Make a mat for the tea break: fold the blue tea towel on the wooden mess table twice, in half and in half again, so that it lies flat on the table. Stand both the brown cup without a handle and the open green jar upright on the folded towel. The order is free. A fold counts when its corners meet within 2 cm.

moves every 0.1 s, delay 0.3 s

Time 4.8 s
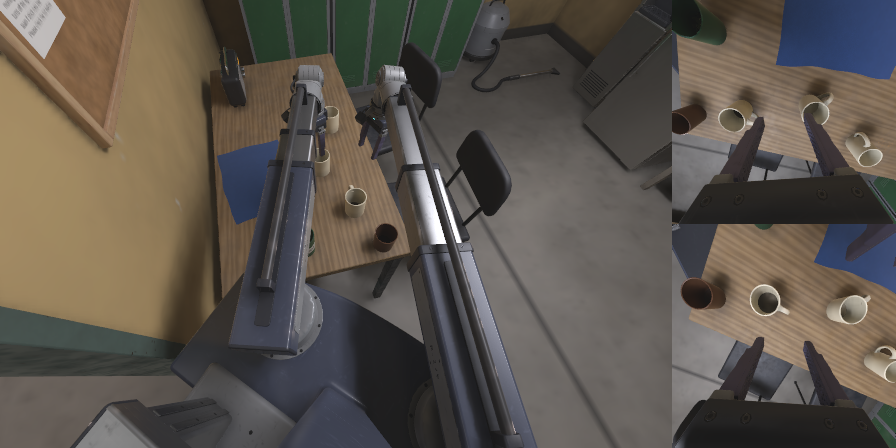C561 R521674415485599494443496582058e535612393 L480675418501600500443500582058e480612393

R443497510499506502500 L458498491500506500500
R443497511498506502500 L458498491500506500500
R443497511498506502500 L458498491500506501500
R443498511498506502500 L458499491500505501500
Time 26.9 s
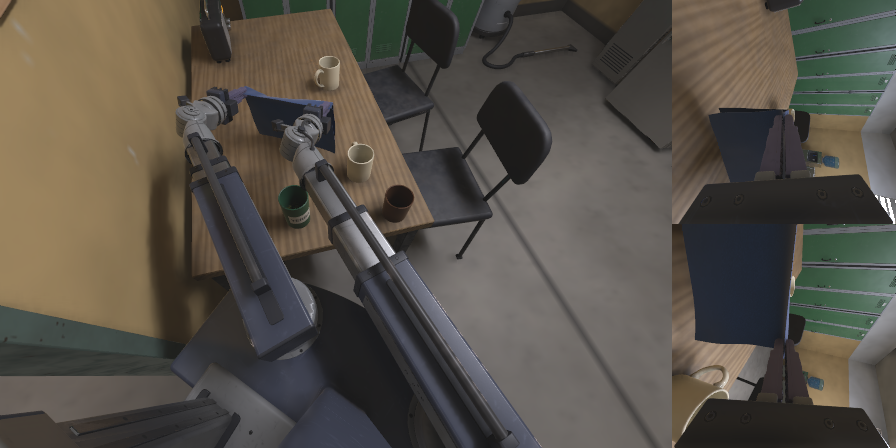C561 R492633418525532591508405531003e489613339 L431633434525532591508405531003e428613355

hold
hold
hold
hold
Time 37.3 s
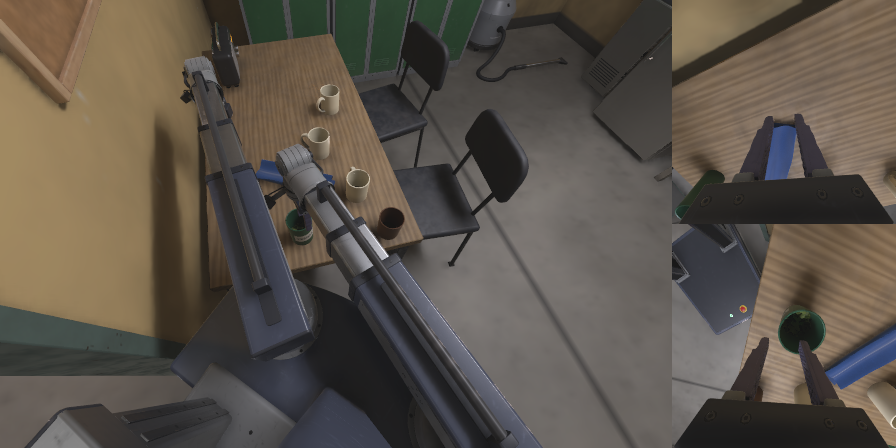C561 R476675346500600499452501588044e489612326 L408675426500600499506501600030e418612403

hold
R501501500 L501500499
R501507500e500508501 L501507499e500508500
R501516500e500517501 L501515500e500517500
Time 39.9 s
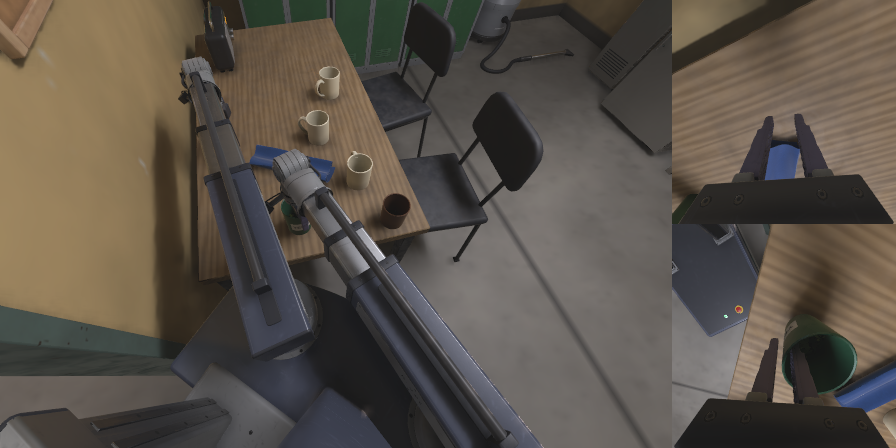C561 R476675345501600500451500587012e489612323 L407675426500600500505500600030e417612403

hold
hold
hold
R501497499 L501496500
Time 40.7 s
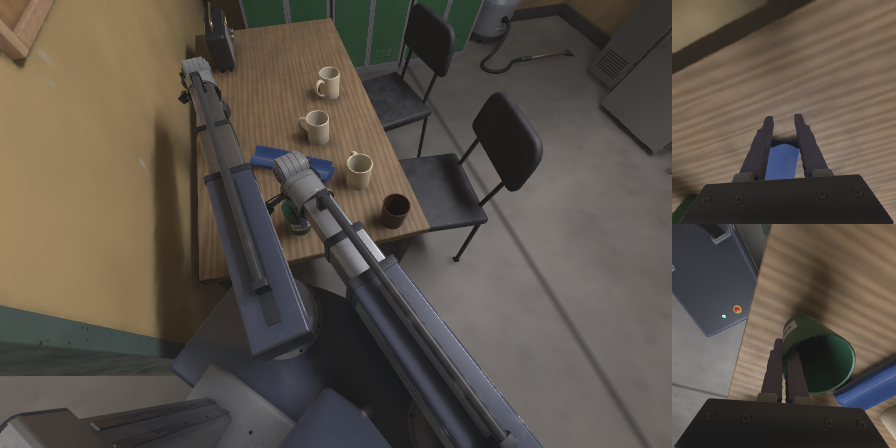C561 R475675344500600501451499587003e489613323 L407675426500600500505500600030e417613403

R501478499e501480499 L500478500e500480500
R501487499e500489499 L500487500e499489500
hold
hold
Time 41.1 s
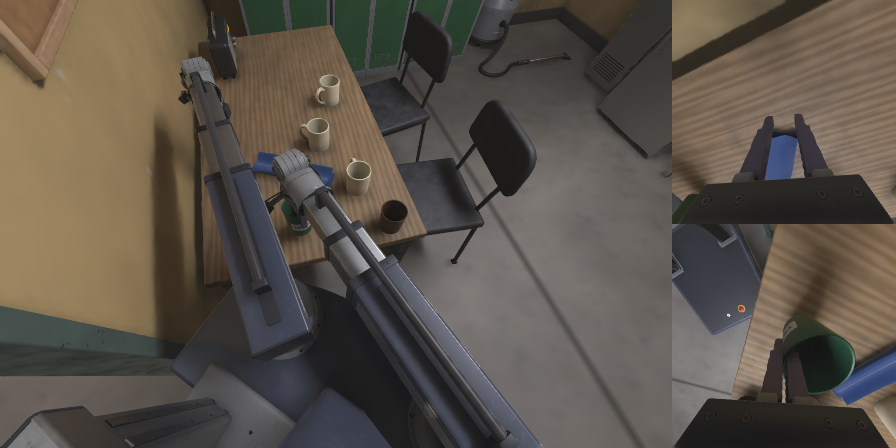C561 R476675345501600500451501587003e489614324 L407675426500600500505500600030e418614403

hold
hold
R498499506
R494499512
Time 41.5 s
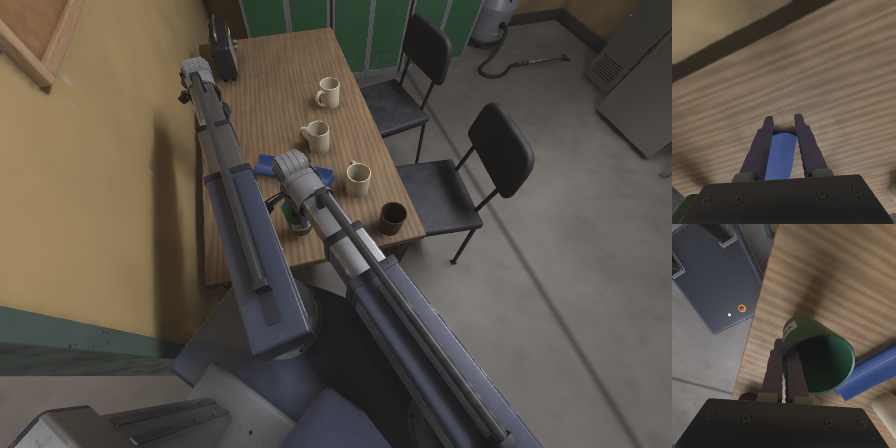C561 R476675345501600500451500587003e489612324 L407675426500600500505500600030e417612403

R490499520 L501499500
R487499527
R484499535
R481498541
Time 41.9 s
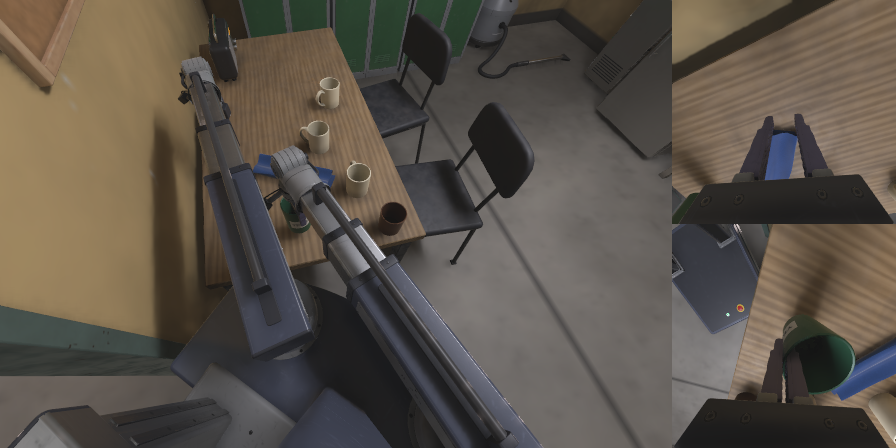C561 R474675348501600500451500587003e488612326 L407675426500600500505500600030e417612403

R480498543
R479498544
R479498543
R479498544
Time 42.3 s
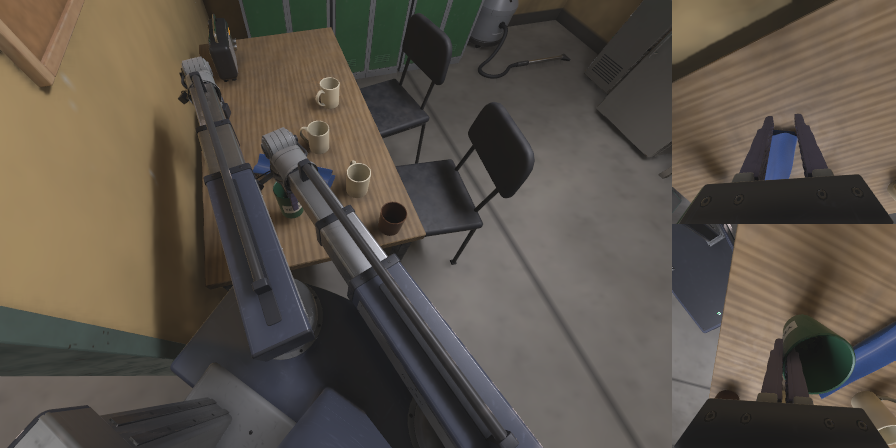C561 R467675362501600500451501587003e481613339 L407675426500600500505500600030e417613403

R480498544
R480498544
R479498544501500501500
R479498542
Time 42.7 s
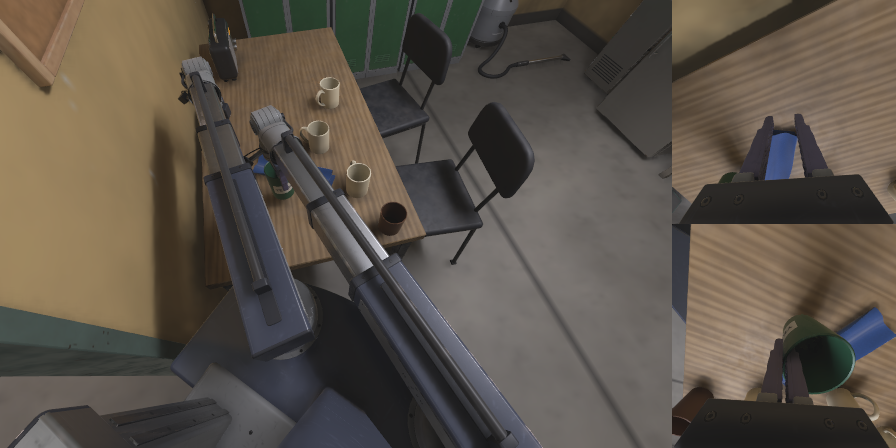C561 R458675380501600500451501587003e472612356 L407675426500600500505500600030e417612403

R482498538
R485498531
R489498523
R492498516
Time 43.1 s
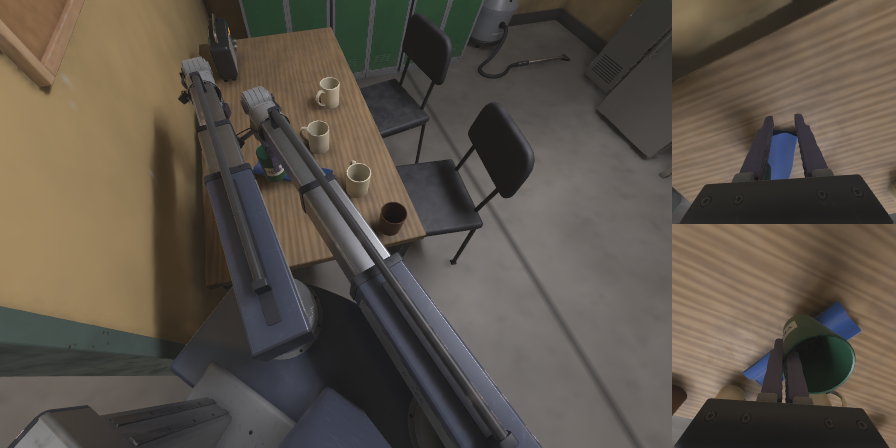C561 R450675397500600500451500587003e464612374 L407675426500600500505500600030e418612403

R496498509
hold
hold
hold
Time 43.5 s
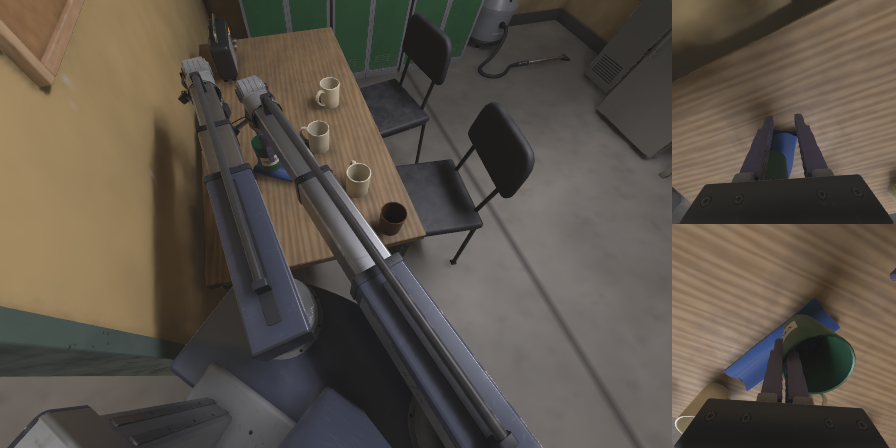C561 R445675406500600500451500587003e458612384 L407676426500600500505500600030e418612403

hold
hold
R500498499
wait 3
R501500499 L501501499
R501507499e499509501 L501507499e500509500
R501515499e499517501 L501515500e500517500
R501520500e499522501 L500520500e499522501
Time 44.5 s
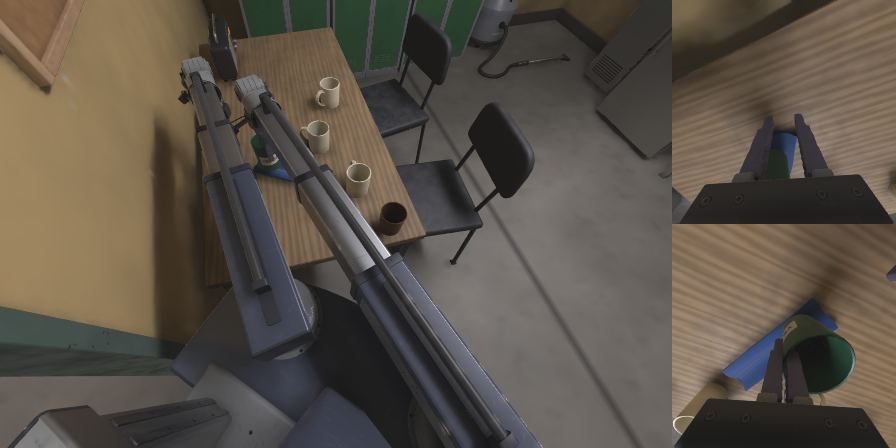C561 R445675407500600500451500587003e458612385 L407676426500600500505500600030e418612403

R500519500e499521502 L500520500e499521500
R500513500e499515502 L501513499e500515500
hold
hold
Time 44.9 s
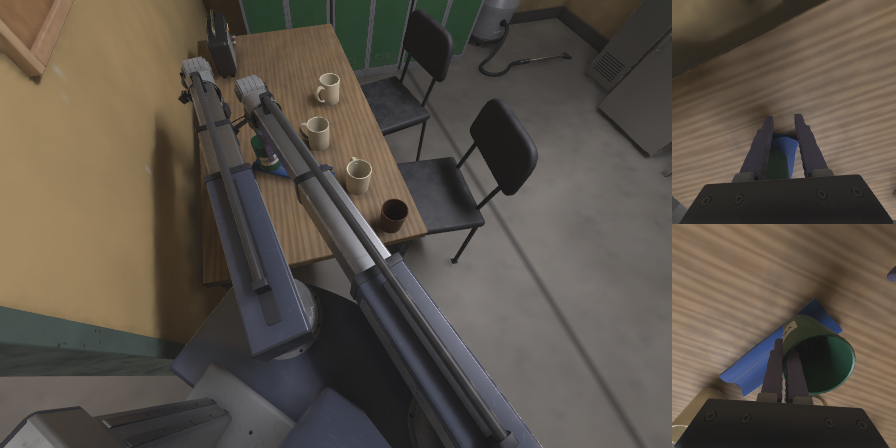C561 R445675406500600500451500587003e458612385 L407676426500600500505500600030e418612403

R501497499
hold
hold
hold
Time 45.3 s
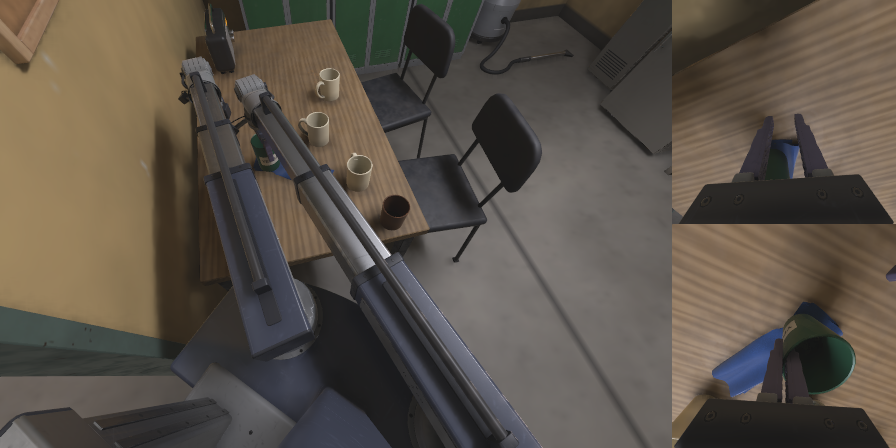C561 R445675407500600500451500587003e458612385 L407675426500600500505500600030e418612403

hold
hold
R501498500500500500529
hold
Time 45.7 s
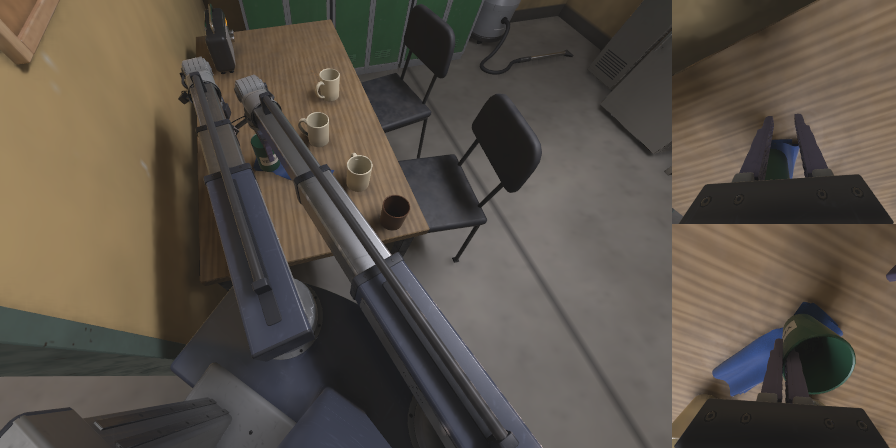C561 R445675406500600500451500587003e458612385 L407675426500600500505500600030e418612403

hold
hold
hold
hold
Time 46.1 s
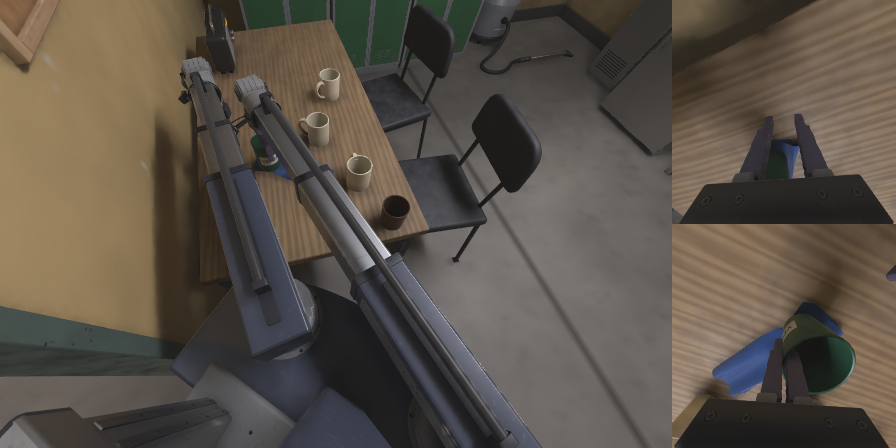C561 R445675407500600500451500587008e458612385 L407675426500600500505500600030e418612403

hold
hold
hold
L500497500
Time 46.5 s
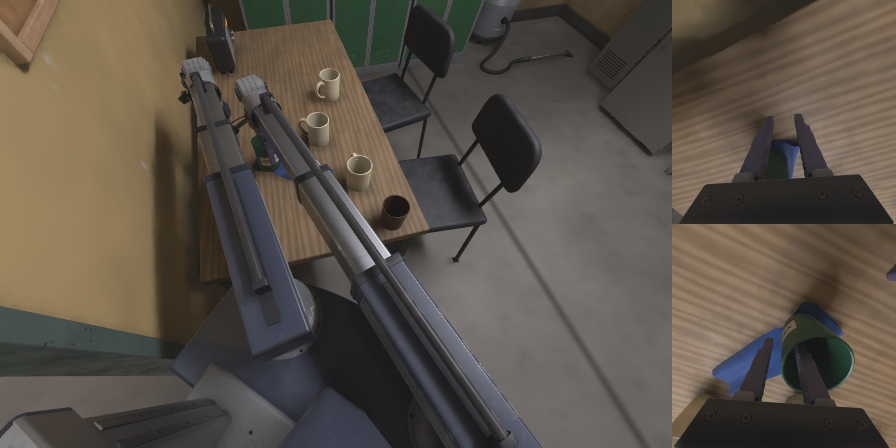C561 R445675407500600500451500587032e458612385 L407675426500600500505500600030e418612403

R500493499e499495501 L500493500e499495500
R500485499e499486501 L501485500e500486500
R501476499e499480501 L501475499e500480500
R501470500e499476502 L501469499e500476500
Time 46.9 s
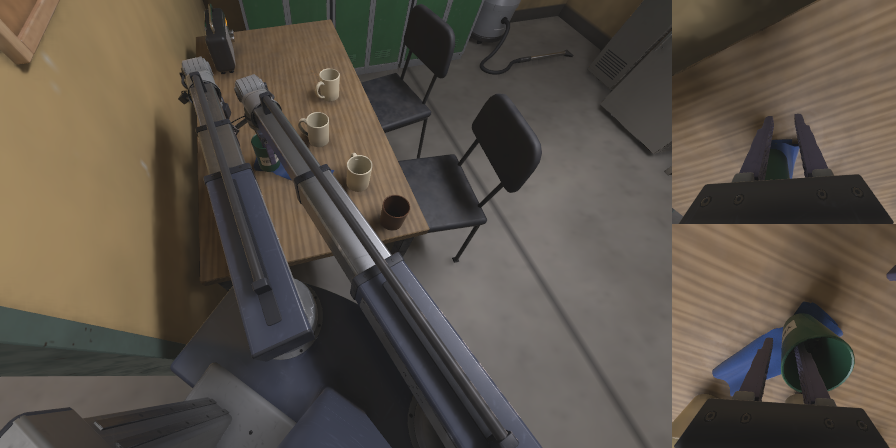C561 R445675407500600500451500587032e458613385 L407675426500600500505500600030e418613403

R501468500e499476502 L500468499e499476500
R500468500e499476502 L500468500e499476500
R501469499e499476501 L501469500e500476500
R501473499e499476501 L501473500e500476500
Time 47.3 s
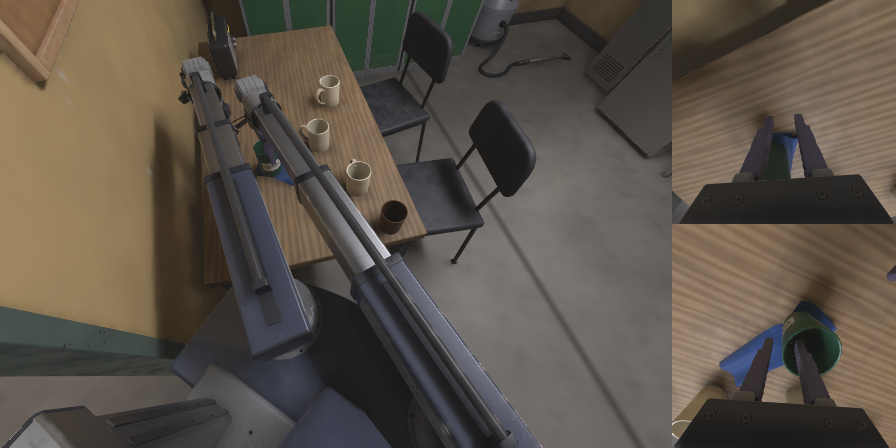C561 R445675407500600500451500587032e458614385 L407675426500600500505500600030e418614403

R501481500e499483501 L501481499e500483500
hold
hold
hold
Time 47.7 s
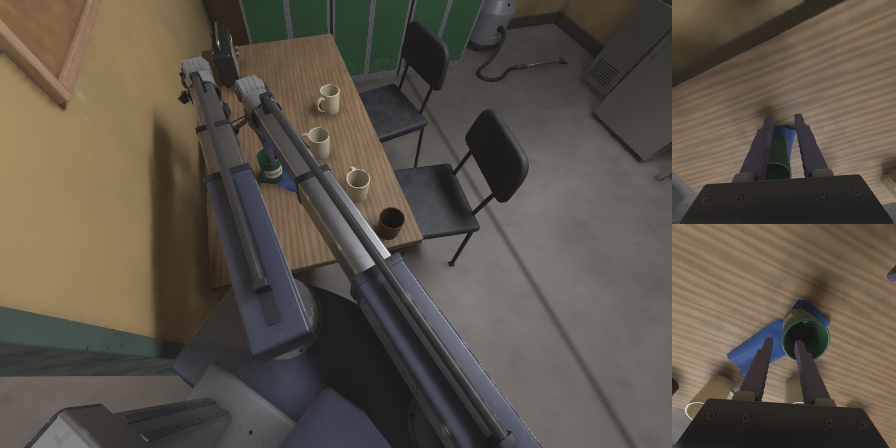C561 R445675406500600500451500587032e458614385 L407675426500600500505500600030e418614403

hold
R502498498500500500512 L501498500
R510498493
R522498488
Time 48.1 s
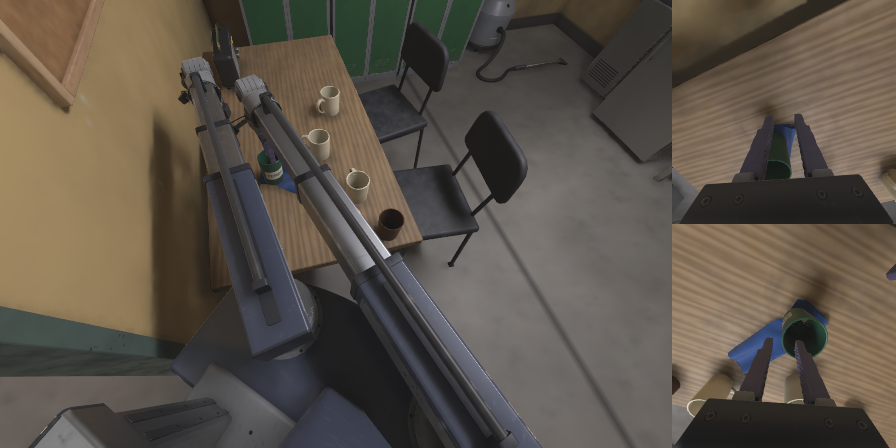C561 R445675407500600500451500587032e458612385 L407675426500600500505500600030e418612402

R536498480
R546498475
R551498471
R551499471
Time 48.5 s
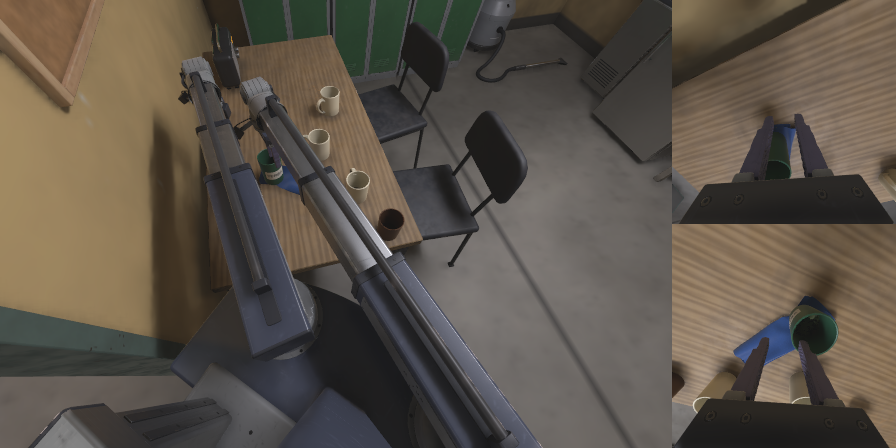C561 R450675404500600500451500587044e461613382 L407676426500600500505500600030e418613403

R552499471
R551499471
R551499471
R552499471
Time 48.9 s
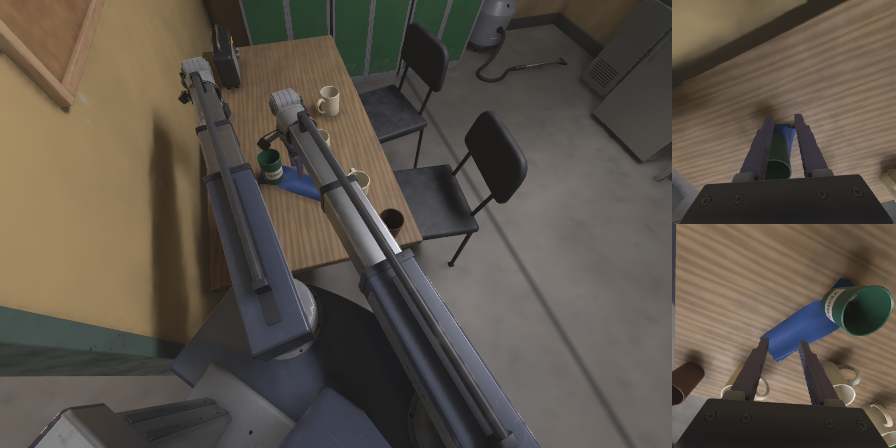C561 R470675392500600500451500587044e479612371 L407675426500600500505500600030e418612403

R551499471
R551499472
R552499471
R552499471
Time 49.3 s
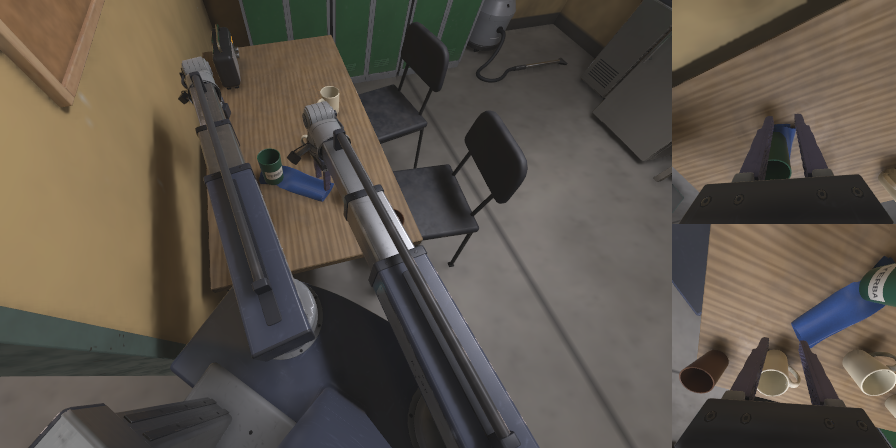C561 R491675381500600500451499587044e498612359 L407675426500600500505500600030e417612403

R551499471
R552499471
R551499472
R551499472
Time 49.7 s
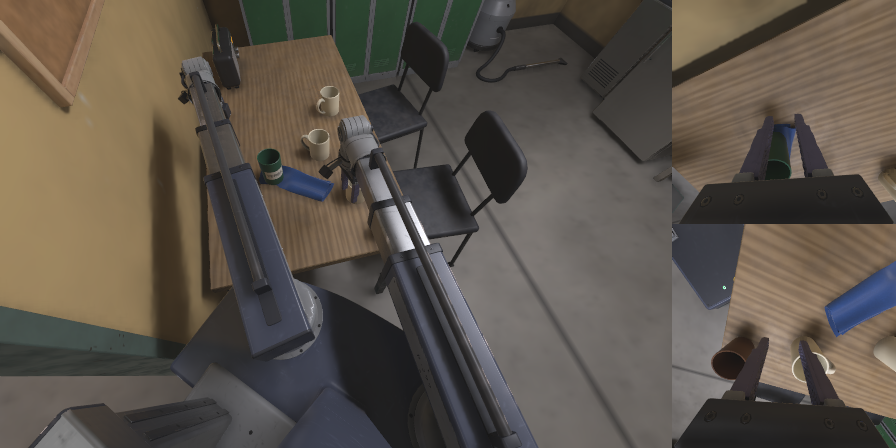C561 R511675370500600500451499587044e516612347 L407675426500600500505500600030e417612403

R551499471
R550499472
R541499477
R531499483
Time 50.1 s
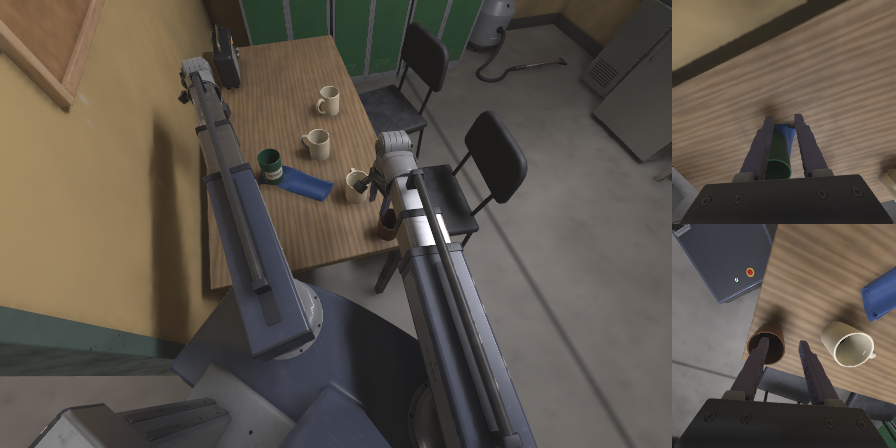C561 R532675358500600500451499587044e533612335 L407675426500600500505500600030e417612403

R517499490
R507499496
hold
hold
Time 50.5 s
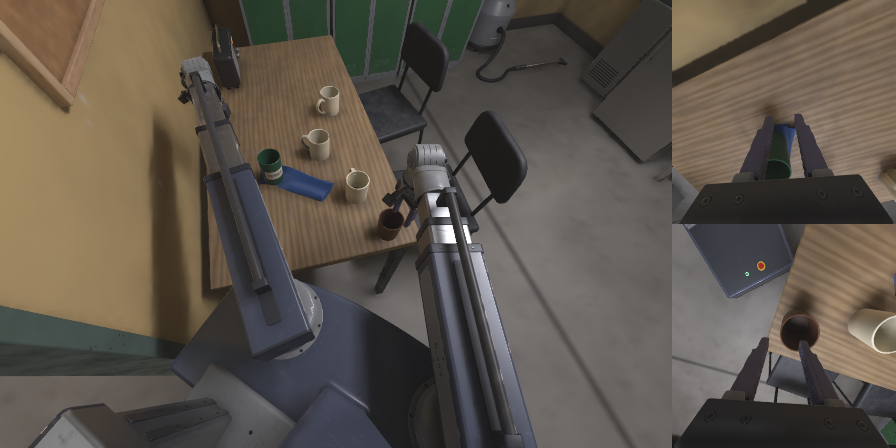C561 R546675350500600500451499587044e546612325 L407675426500600500505500600030e417612403

R500500500
R501504499e499505501 L501503499e500505499
R501512499e500512501 L501511499e500512499
R501520499e500520501 L501520500e500520500
R500527500e499524501 L500526500e500524500
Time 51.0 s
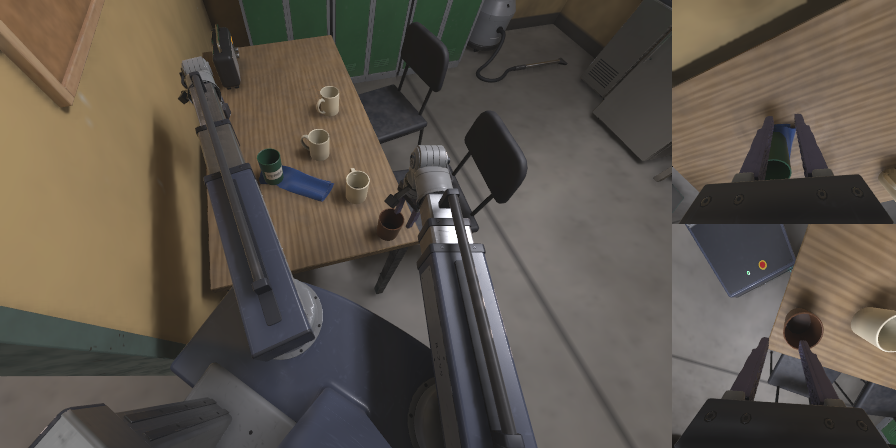C561 R547675350500600500451500587044e547612324 L407675426500600500505500600030e417612403

R500531500e499524501 L500530500e500524500
R501530500e500524501 L501530499e500524499
R501529499e500524501 L501528499e501524499
R501528499e500524501 L501527499e501524500
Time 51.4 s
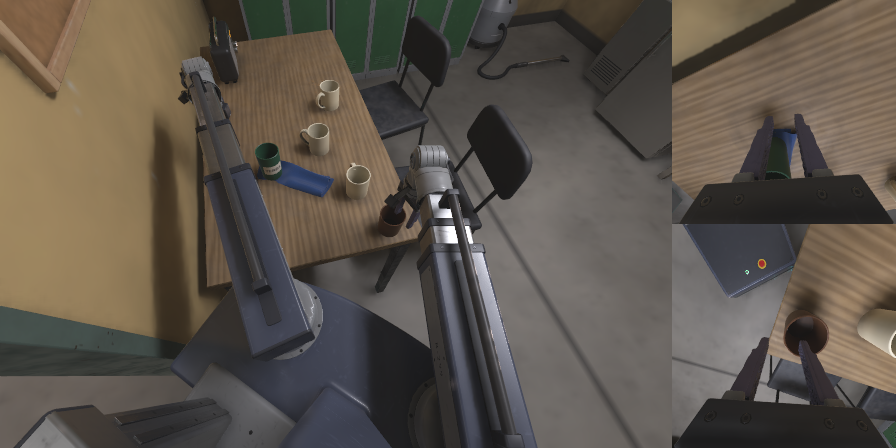C561 R547675350500600500451500587044e547611324 L407675426500600500505500600030e417611403

R501524500e500524501 L501523500e500524500
R501515500e500516501 L501515500e500516500
hold
hold
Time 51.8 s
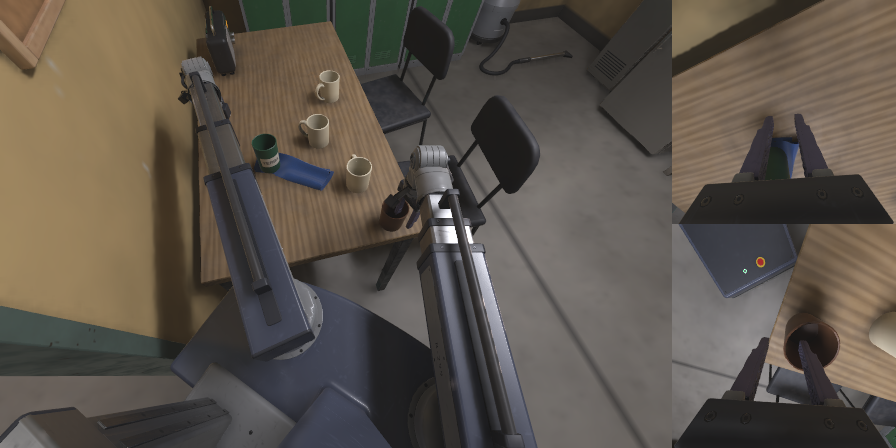C561 R547675350500600500451500587044e547611324 L407675426500600500505500600030e417611403

hold
hold
R500499500500500500460
R500499500500500500460
